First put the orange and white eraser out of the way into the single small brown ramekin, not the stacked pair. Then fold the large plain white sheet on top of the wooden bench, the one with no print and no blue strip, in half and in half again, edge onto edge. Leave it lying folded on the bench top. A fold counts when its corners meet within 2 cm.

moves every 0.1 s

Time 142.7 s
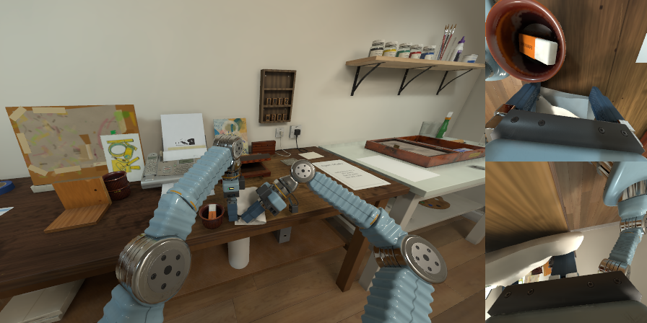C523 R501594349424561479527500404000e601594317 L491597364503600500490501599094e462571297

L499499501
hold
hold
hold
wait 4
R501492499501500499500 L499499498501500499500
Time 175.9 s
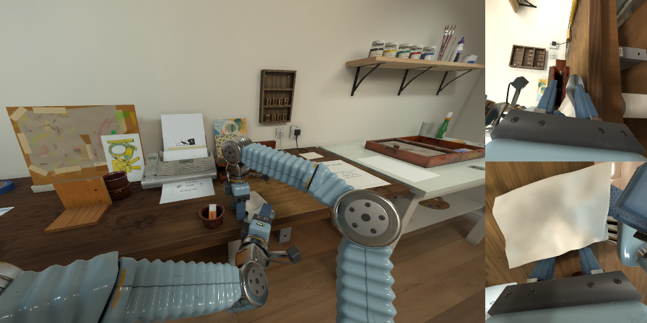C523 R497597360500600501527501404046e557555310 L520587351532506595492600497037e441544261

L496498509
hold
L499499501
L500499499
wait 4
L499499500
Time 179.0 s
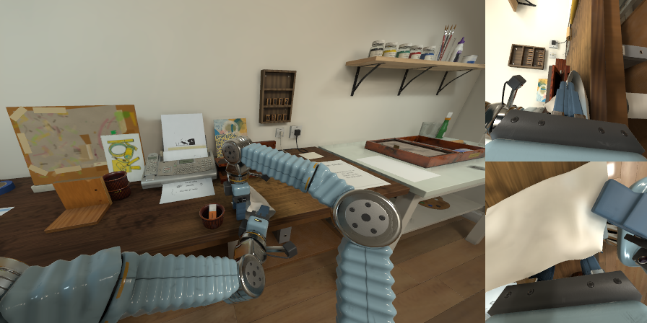C523 R497597360500600501527501404046e558555310 L519587354532506595491600497002e441545262

L507497498497500509500
L508496498497500510500
L509497497497501510500
L509496498496501510500
L507497498497501508500
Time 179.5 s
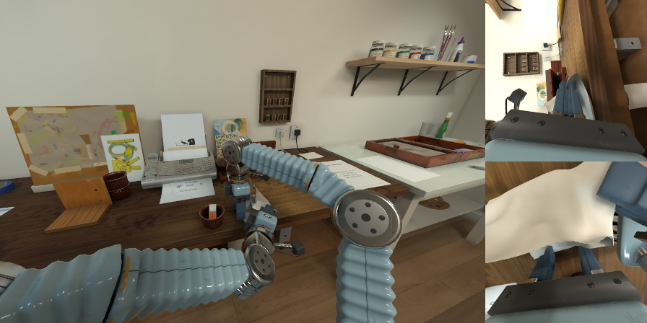C523 R497597360500600501527501404046e558555310 L523586354530516594474596492002e443544260

hold
hold
L501498498500500500500
hold
hold
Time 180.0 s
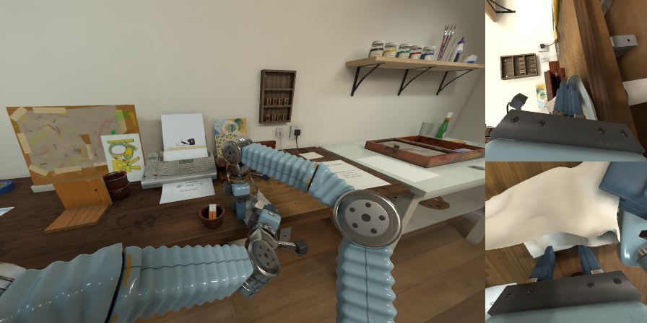C523 R497597360500600501526501404046e558555310 L524586354529519594470595490002e444544260

hold
L501497497500499502500
L503496496499497504500
L504495494499496504500
L505495494499496504500
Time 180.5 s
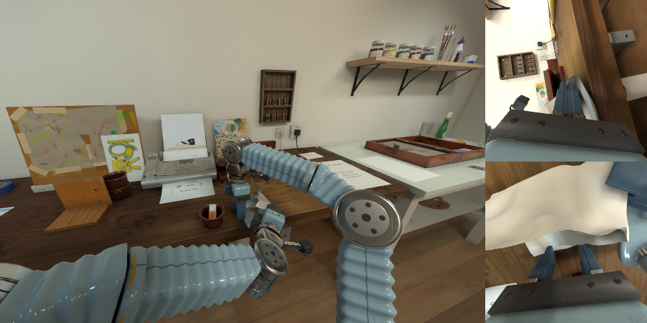C523 R497597360500600501526501404046e557555310 L524586353524522595467593487002e446543259

L504495494499496504500
L504496494498497504500
L502497496499498503500
hold
hold
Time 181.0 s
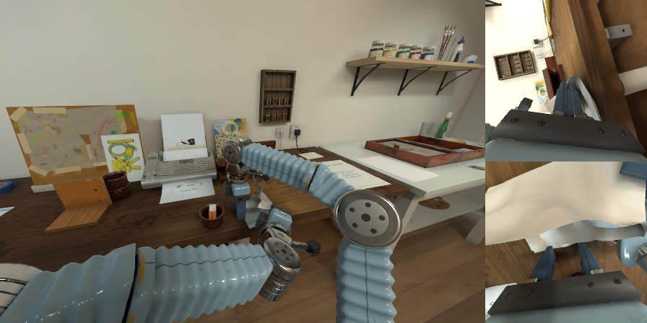C523 R497597360500600501527501404046e557555310 L526585351519524595462591484002e449543259

L500498498500500500500
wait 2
L500497499
R498499499
R497496499501499501500
R496493498e500502503
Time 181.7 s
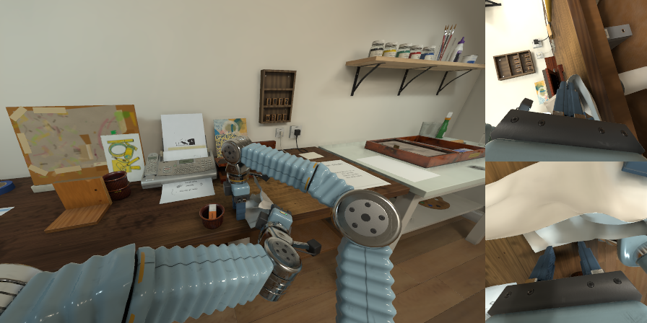C523 R497597360500600501527501404046e557555310 L526585351519525595462591484002e449543259

R494491497501498500500
R492491497500498500500 L498500500501500498500
R490491497499497500500 L496501501502502495500
R492493497 L494503502503503493500
R495496498 L493504502503503492500
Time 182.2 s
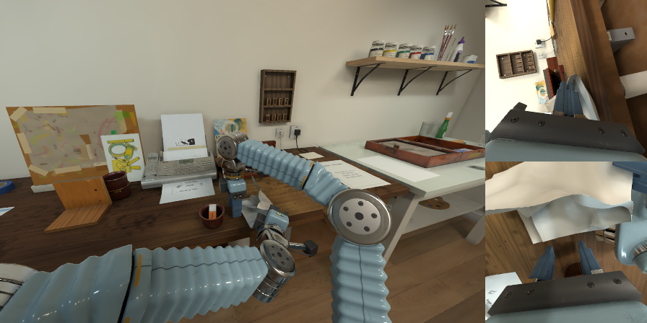C523 R493594359499600501530501405046e555556312 L525586352522521595467594487002e447543259

L494504502503503492500
L494503502503503492500
L494503502503503492500
L494504501503503491500
L496503501503503493500
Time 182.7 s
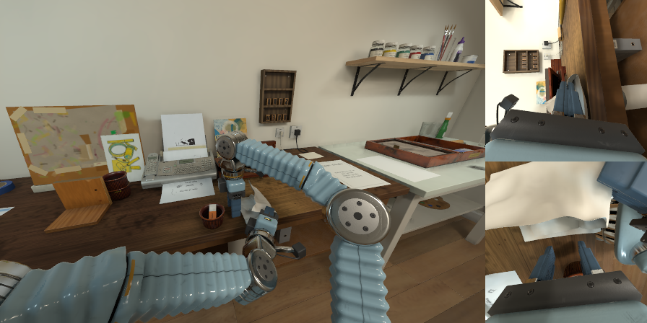C523 R493593359499600501530501405046e555556312 L522588353529514595479597492002e444544261

L498501500
hold
hold
hold
hold
R498481501
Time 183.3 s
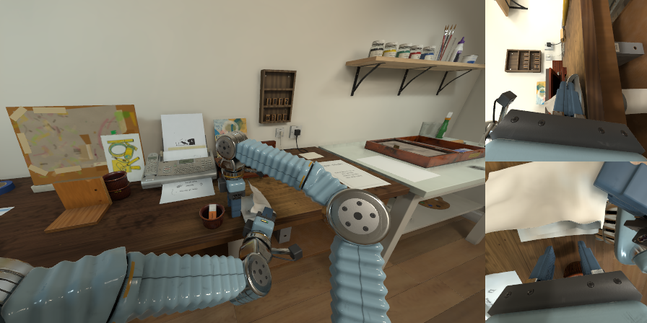C523 R493593359500600501530501405046e555556312 L522589353532510594483598495002e443544262

R496464503500500500503
R495454504
R497457505500500501503
R500465505499500503500e475499500
R504475505498500504500e482494492
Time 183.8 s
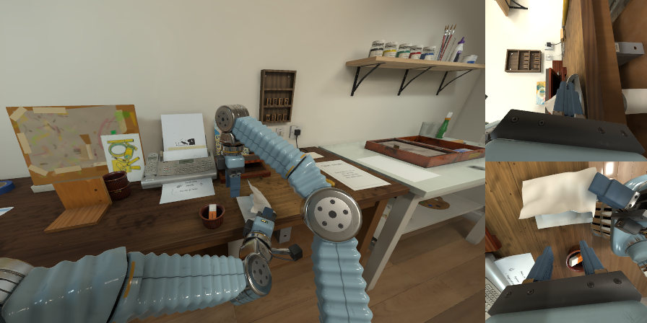C523 R492574362497600499530500405052e544557314 L522589353531510594483598495002e443544261

R507479505498501505500e483490487
R510481505498501507504e486492487 L499499499500500499500
R512483506498501509500e491495491 L499501499500500498500
R514485507498501510500e493496493 L499501499501500497500
R515488507498502510500e492496494 L499501499501500497500
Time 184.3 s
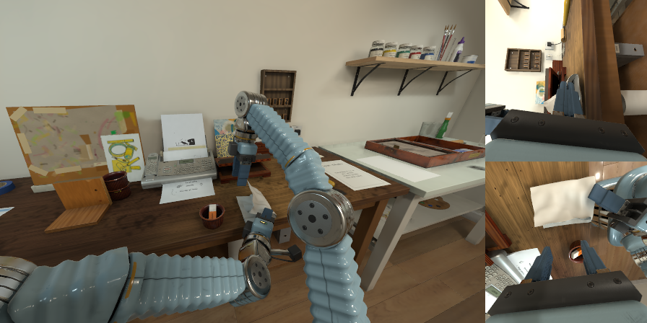C523 R498567365483598495529500404056e538553309 L521590353532509594486599495002e443544262

R519490509498502511500e503499499 L498502499502500496500
R527493512497502514500e522505509 L497503499502500495500
R534498515495501517500e534509515 L497504500502500495500
R537503515494500518500 L498505500502500495500
R535507514495500517500 L499503499501500496500
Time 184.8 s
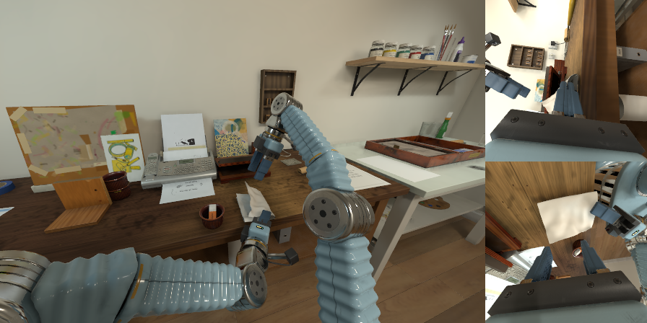C523 R512566372457590488528500404056e547555312 L520592353532504595494600498002e443545265

R534510513496500516500
R528514510496500514500
R520520508497500511500
R513525506498500508500
R509527504498500506500
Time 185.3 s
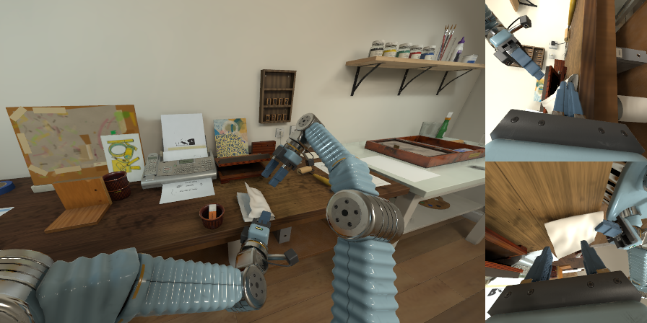C523 R523576377440578483528501404056e560557312 L520592353532504595495600498002e443546265

R506521502499501504500
R503510500
hold
hold
hold
R498499499500500500492 L499499499
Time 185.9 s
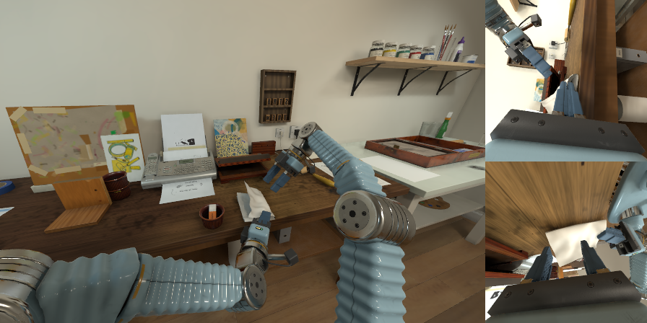C523 R525580378438577483527501404056e563557310 L520592353532504595495600498002e443546265

R492504500500502500500 L499500499501500499500
R486509500500504500494 L499501499501500498500
R484511498500504500500 L499501499
R486511498 L499501499501500498500
R488511497 L499502499
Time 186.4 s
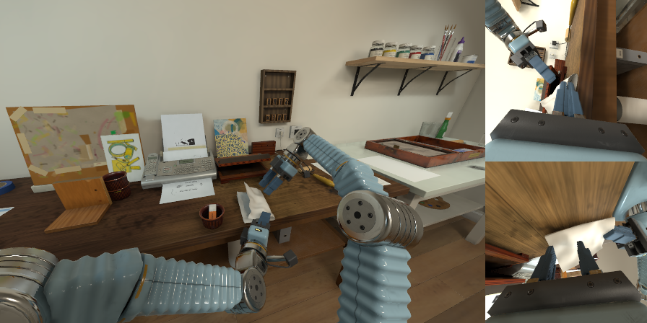C523 R519585378437576486523500403042e563555308 L520593353532502595497600499002e443546266

R489511497 L499502499500500498500
R492510497
R494509498
R496508499
R496507499
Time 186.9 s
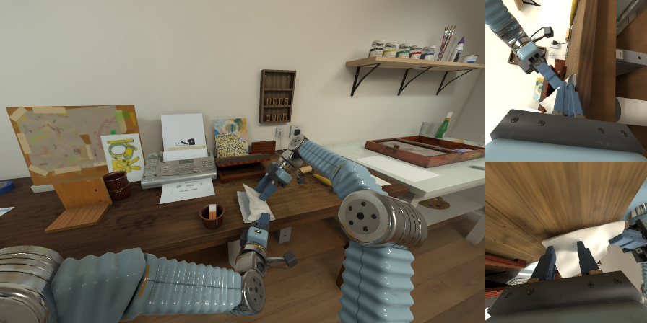C523 R516590377437576486523500403042e563554306 L520594353532501595498600499002e443546267

R497507499
R498506498
R499506498
R499506499
R499506499
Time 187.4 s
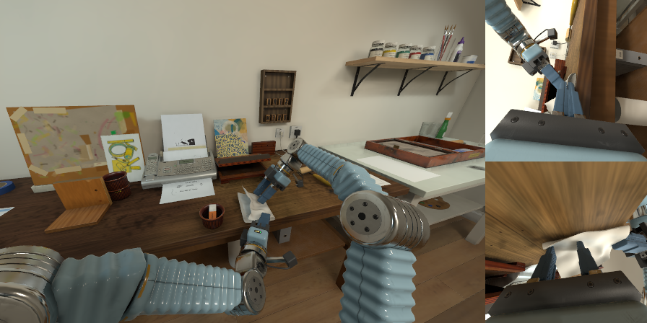C523 R515594377437576486523501403041e563554306 L520594354532501595498600499002e443547267

hold
hold
hold
hold
hold
R499501499 L500498499500500500510
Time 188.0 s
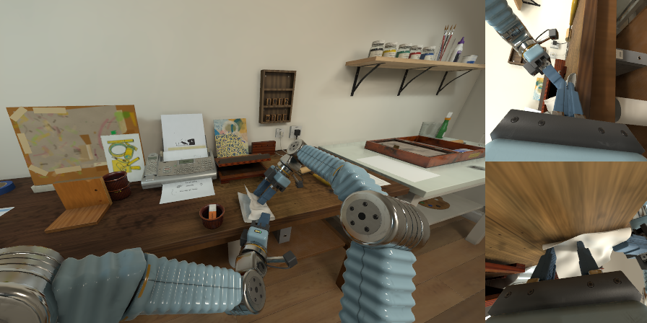C523 R515594377437576486523501403042e563554306 L520594354532501595498600499003e443547267

R499500499 L500498499500500500509
L499500499
R499499499 L499499499500500500507
L499498499
L500500498
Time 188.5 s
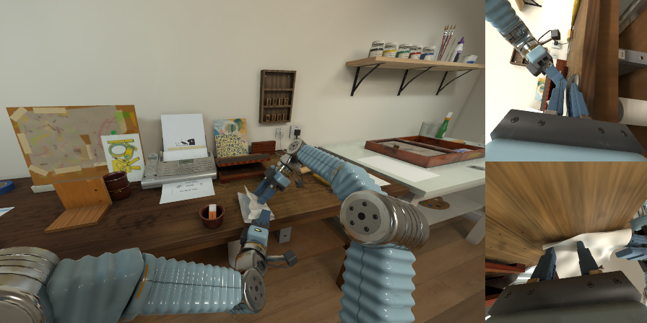C523 R515594377437576486523501403042e563554306 L520592354532500595498600500015e443546267

L500500490
L502499481
L502498476
L502497476
L500497475
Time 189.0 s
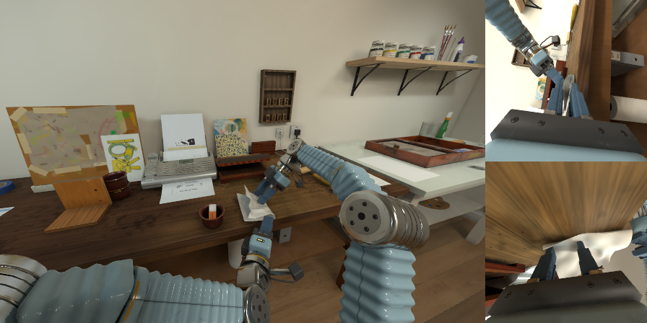C523 R515594377437576486523500403042e563554306 L521592346532501595498600500016e443545263

R500498499 L497496475
R502494499 L493495475
R505489500 L491496476
R509483501 L494497484
R512478502 L497498493
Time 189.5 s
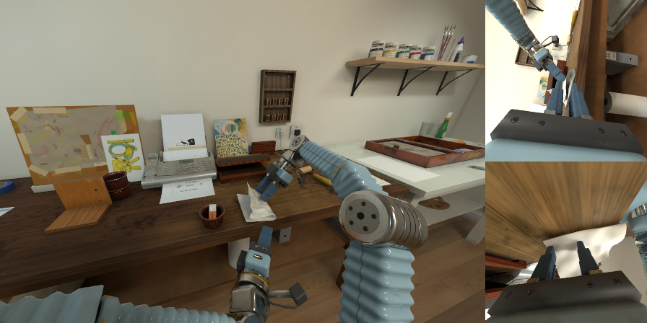C523 R517590378437576486523501403042e563554307 L518591335532501595498600500016e440542255

R516474503
R517472503
R512481501
hold
R500498499
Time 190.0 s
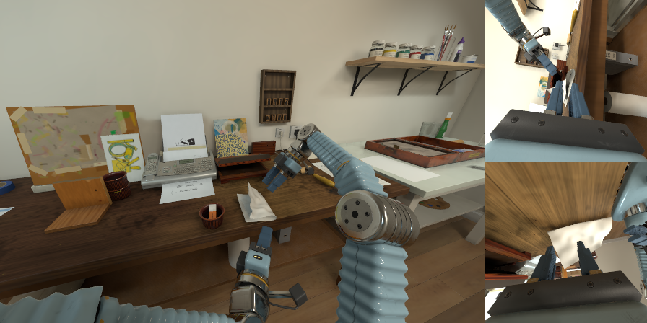C523 R523582379437576486523501403042e563556309 L518591334532501595498600500016e440542255

hold
hold
R499488499500514491500 L489497494499496495500
R499477499500527482500 L477496490498492490503
R497469497500535478500 L470494485498489487500
R497472498499536479500 L471496486498489487500
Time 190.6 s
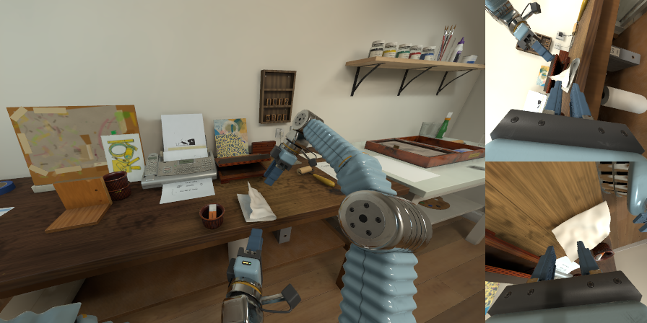C523 R523574379454589505487499401042e560551303 L510590331522500598511599498019e438541251

R495477498498539482500 L472496487498489487500
R491481495496541487504 L471496487498489487504
R487486493495544492500 L470496486498489487500
R484490492495545497500 L472496487499490488500
R480493491495547500500 L482497491499493492500
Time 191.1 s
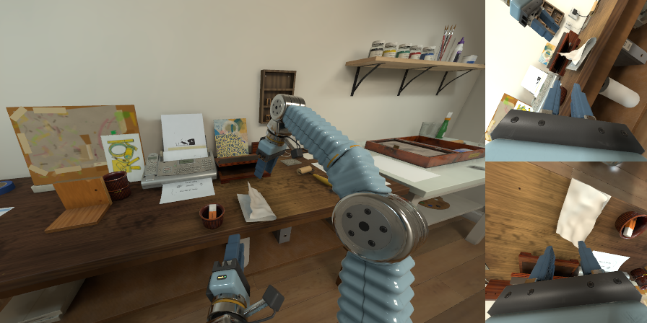C523 R517567376480596521424498435046e553547298 L496589325505500600532595499023e434540243

R479495491495549502505
R478498490494550504500 L498499499500499499500
R479500490494550505500
R480501489494549506500
R480502489494548507500
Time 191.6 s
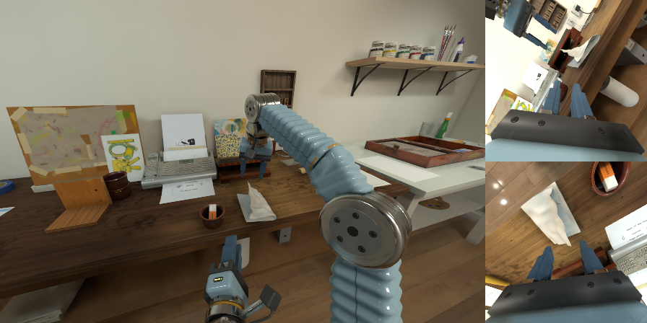C523 R507567372492597523402488515051e547546296 L495589324503500600534594499023e434540242

R481503488495548508500
R481505488495548508500
R481506489495548509500
R481507489494547509500
R484509490494543508500
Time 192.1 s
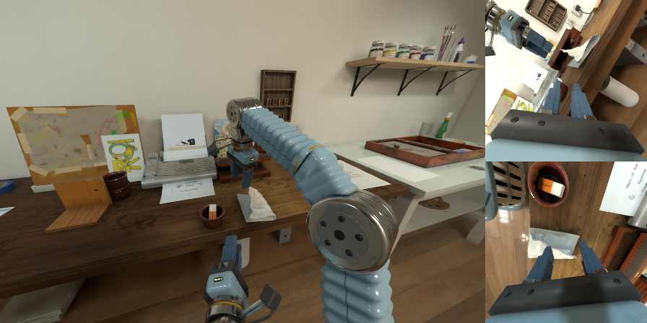C523 R498570366495598518446482583051e541546295 L495589324503500600534594499023e434540242

R487513491494535506500
R493521493492524502500
R498528495491513499500
R501533496489506498500
R502531497490502498500
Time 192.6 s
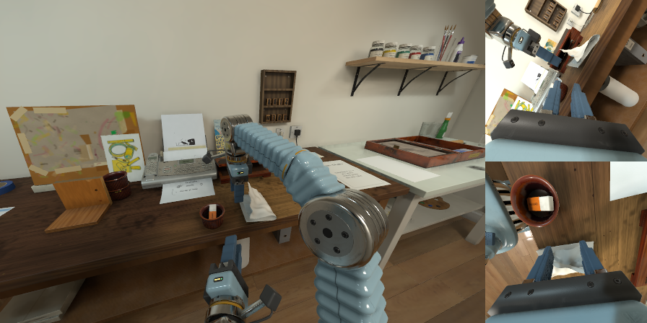C523 R496583364498600505475495597051e539546296 L495589324503500600534594499023e434540242

R502520498493500498500
R501507498
hold
R500498499
hold
R502502499500500500497
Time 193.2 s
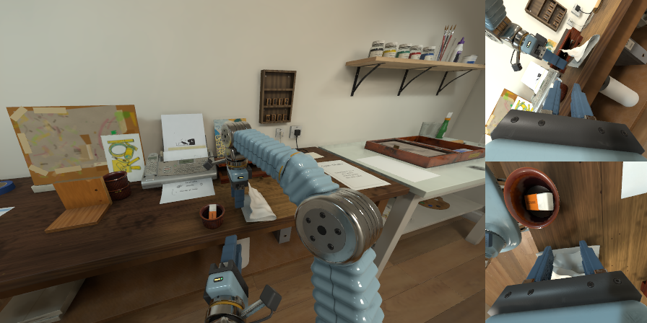C523 R496587364500600500474500597051e538547298 L495589324503500600534594499023e434540242

R506507497
R508511496500501500500
R507512496
R505512497
R503511498
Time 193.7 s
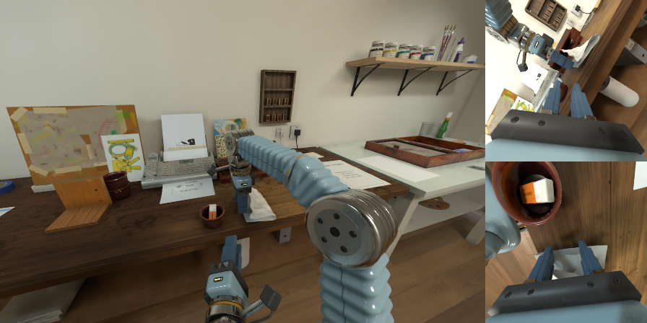C523 R499593363500600500475500597048e542546296 L495589324503500600534594499023e434540242

R501511500
R501510500
R501508499500500500497
hold
R500500499
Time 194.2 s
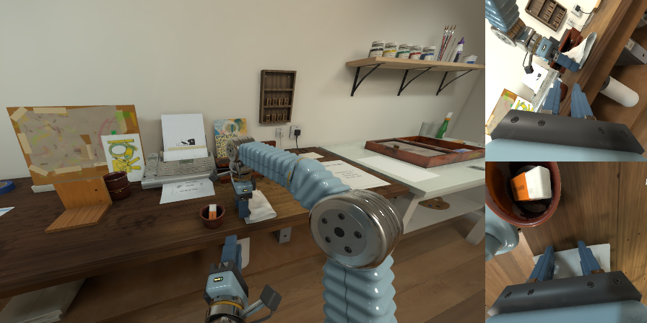C523 R499597363500600500475500597046e543546296 L495589324503500600534594499023e434540242

hold
hold
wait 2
R501500498500493500500
R502500496500486500500
R503500495500480500500
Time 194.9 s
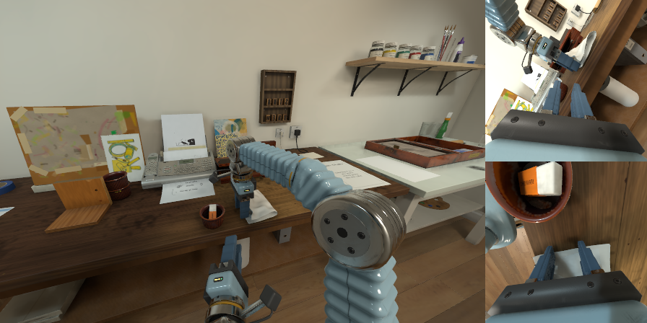C523 R500597362500600500464500593045e543546295 L495589324503500600534594499023e434540243

R504500494500478500500
R506500494500475500500
R508500494500473500500
R510500495500471500500
R511500495500470500500
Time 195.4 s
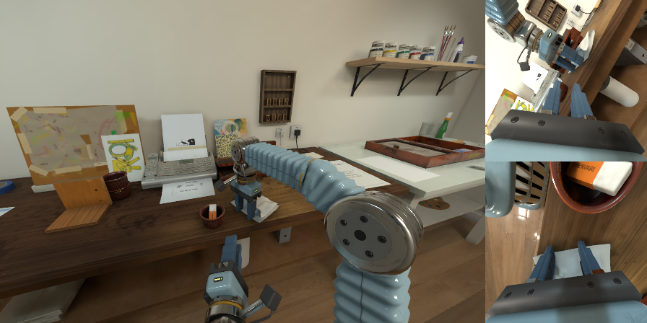C523 R503597360500600501427499568045e548545293 L495589324503500600534594499023e434540243

R512500496500468500500
R513500497500466500500
R515500498500465500500
R516500499500464500500
R517500500500463499500
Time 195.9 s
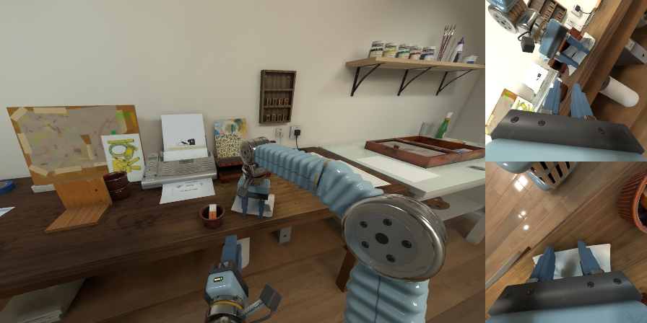C523 R510597359499600501401499517045e553545291 L495589324503500600534594499023e434540243

R517500501500463499503
R518500502500462500500
R518500503499462500497
R517500504500462499500
R515500504500463499500
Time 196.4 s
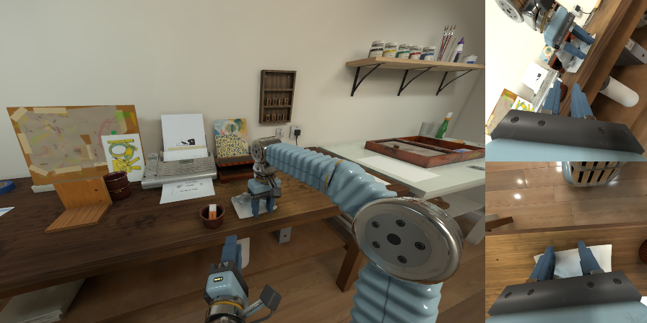C523 R518597361500600501411500454045e557545291 L495589324503500600534594499023e434540243

R514500504500463500500
R513500505500464500500
R512500506500465499500
R509500506500465499500
R508500505500466499503
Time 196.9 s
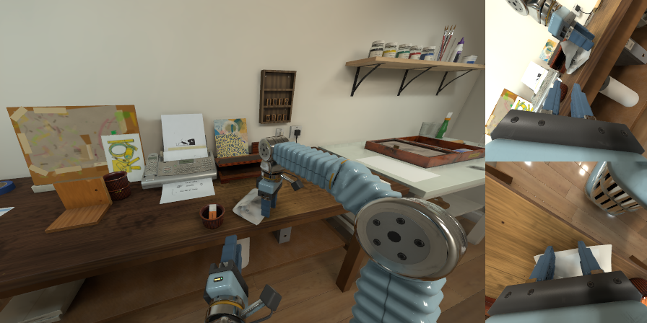C523 R524597364499600500454500411046e558546291 L495589324503500600534594499023e434540243

R506500504500468499500
R505500504500470499500
R503500504500472500497
R502500503500474500500
R501500503501476499500
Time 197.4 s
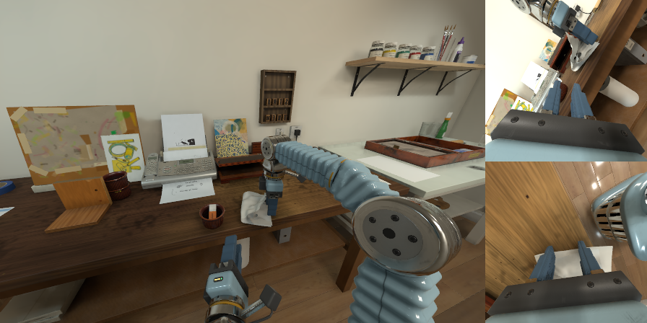C523 R526597366499600500500500400045e558546293 L495589324503500600534594499023e434540243

R500500502501478499500
R499500502500481500500
R499500501500488500500
R500500500500495499503
hold
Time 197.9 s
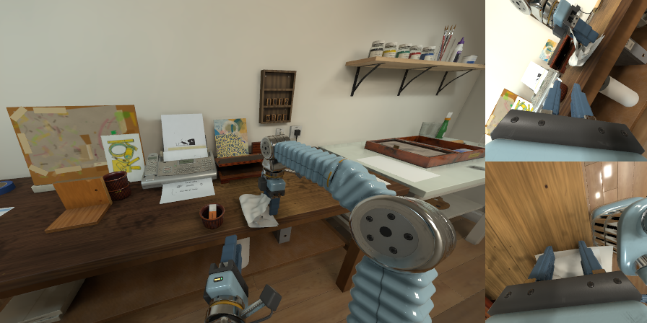C523 R525597367500600500521500402048e558547294 L495589324503500600534594499023e434540243

R500500499500500500497
hold
hold
hold
L503493507500495507497
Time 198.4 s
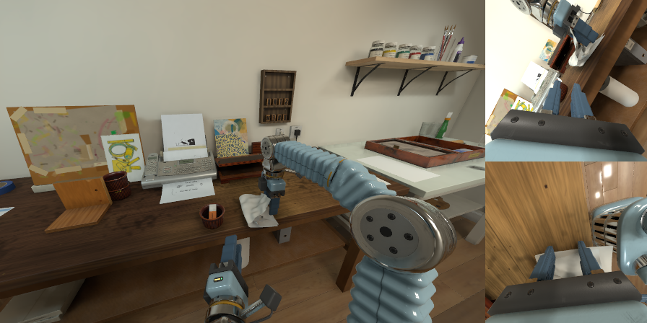C523 R525597367499600500522500402045e558547294 L495589325503500600534594499023e434540243

L506487514499490515495
R500500500501500499503 L507484519498488519500
L506485520499488519500
R500500499 L504489522499489518500
R500500499500500500497 L504493523498489517500
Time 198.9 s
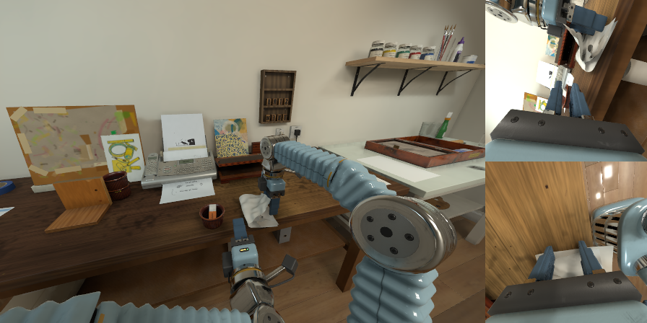C523 R525597367500600501522501402048e558546294 L498583335483501599503600500018e442541252

L502495523497490516500
L501497522498491515500
L500497514499494510500
L500498506
hold
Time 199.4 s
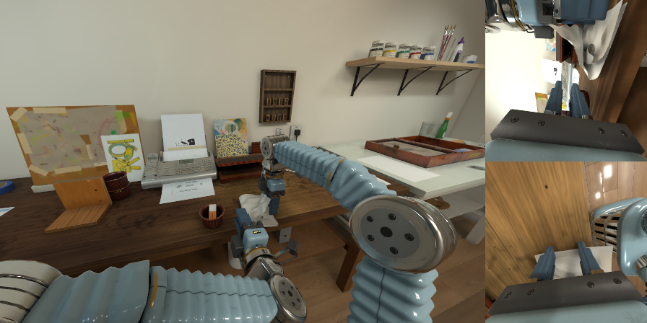C523 R525597366500600500522500402045e558546294 L498582343472500596486599496018e450544260

R500500499500500500503
hold
hold
R500500499500500499497
hold
hold
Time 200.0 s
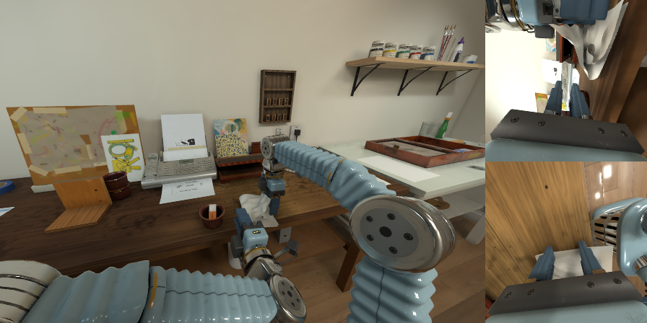C523 R525597367500600500522500402048e558547294 L498582343472500596486599496018e450544260

R503496500501500500496 L501498488500503500500
R505492500500500501492 L503498477500507500507
R504488500498500507500 L505498471500509500500
R501486500497499514496 L506501472500510499532
R499485500496499521500 L509505474500511499500
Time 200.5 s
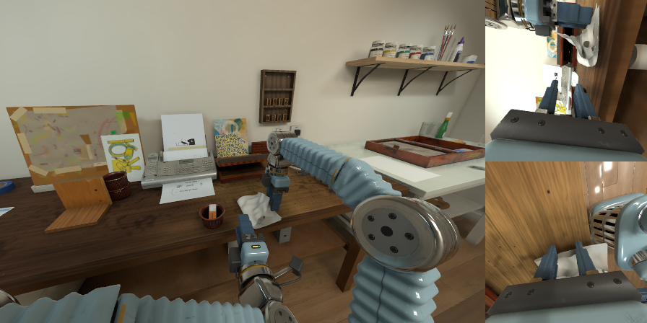C523 R527595367494600498522500402036e560547294 L500582334481500598486599497032e445542253

R496484499495499523500 L511509477500512500500
R490487498495499525500 L508507485500509500500
R485491497495499524500
R485497496496500520500
R487503496497500514500
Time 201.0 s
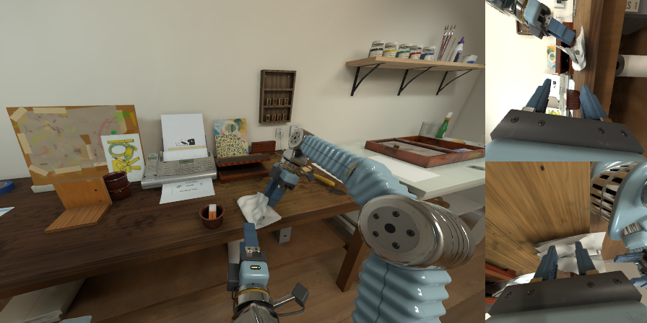C523 R522590366454588489523501403036e563548294 L503585327495500600486599499057e443541250

R492507497498500507500
R496509498
R498511498
R498511498
R498506499
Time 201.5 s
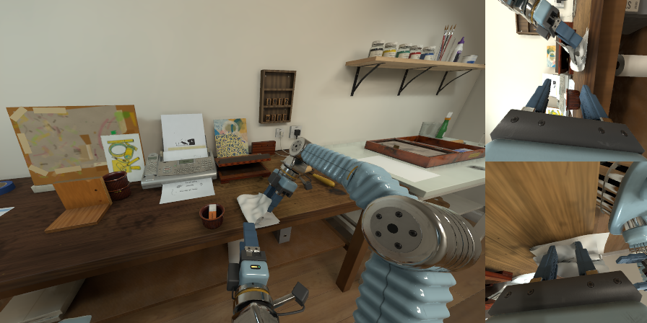C523 R520595366448585488523500403036e564548294 L503585327495500600486599499057e443541250

R499502499
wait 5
R499500499500501500500
R500500498500503500500
R501500496500506500500 L501498500500500500509
R501500495500508500500 L507497502502500500500
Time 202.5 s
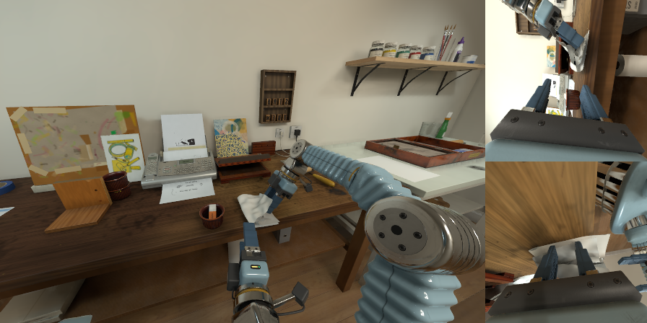C523 R520596365448585489521500402036e565548292 L503585327495500600486599499057e443541250

R502500494500509500500 L514495505504500499518
R502500494500509500500 L518494507505500498500
R502500494500509499500 L518493507505500498509
R502500495500509499500 L518494507506500498500
R502500495500509500500 L517494507506500499509
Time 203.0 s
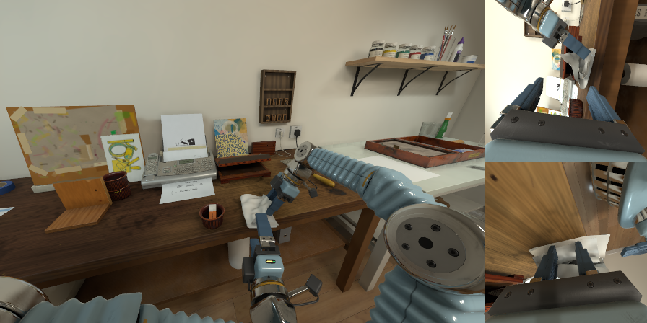C523 R521596363447585498504500400036e567546286 L512583331494493600489599507084e451543257

R502500495500509500500 L518493507506501499500
R502500494500508500500 L517493507505501498500
L511496504
R500500498500502499500
L500498499501500500500
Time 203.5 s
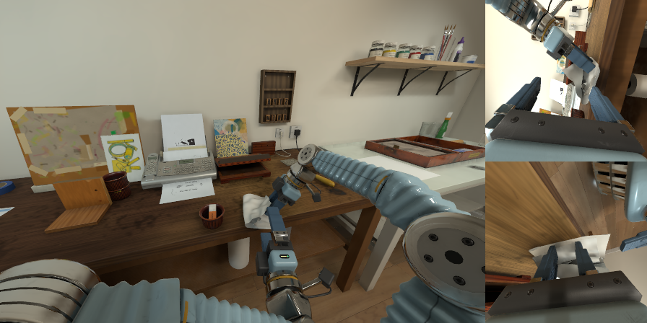C523 R522596362446584503494500400036e569545281 L518581334495487599491599513093e456545261

L499498499
hold
L500498501502500500500
L501497506505500499500
L502496510507500499500
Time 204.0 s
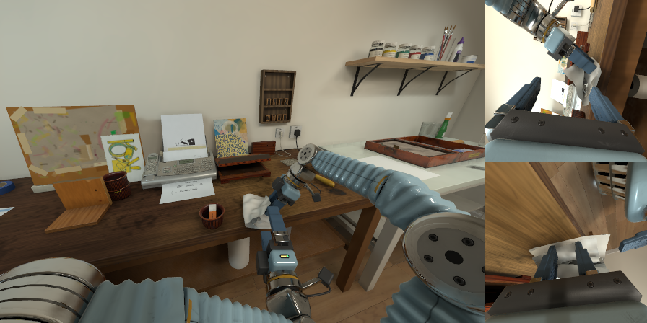C523 R522596362447585504494500400036e569545281 L519581335494483598491598516093e458545262

L502496512508500499500
L501498511507500500500
L500500510505501500500
L499501508504501500500
L499503505
